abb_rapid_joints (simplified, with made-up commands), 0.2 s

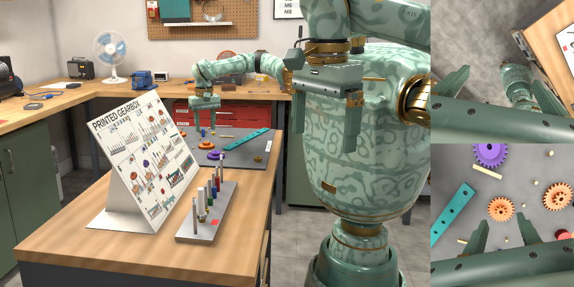R joints 84 107 -76 122 127 -106 -34, 306 -498 90, 0 1 -100, 99 -12 0, 50. L joints 136 50 -102 90 164 -135 91, 485 305 296, 0 0 -100, 0 -100 0, 110. Torso joints 287. Base. Camera 932 771 490, -44 -84 -31, -88 47 -3
T_ROB_R: MoveAbsJ [84.5,106.7,-75.8,122.0,127.2,-105.7,-34.2], v10, fine, tool0;
T_ROB_R: g_MoveTo 50.4;
T_ROB_L: MoveAbsJ [135.8,50.2,-101.9,90.1,163.7,-134.9,91.2], v10, fine, tool0;
T_ROB_L: g_MoveTo 110.0;
Set_torso [286.8];
Set_base [0.0,0.0,0.0];

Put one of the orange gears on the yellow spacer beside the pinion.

T_ROB_R: MoveAbsJ [83.5,107.0,-81.1,121.5,120.7,-98.4,-38.4], v200, fine, tool0;
T_ROB_L: MoveAbsJ [135.9,50.3,-101.9,90.1,163.7,-134.9,91.2], v10, fine, tool0;
Set_base [-0.1,0.0,0.0];
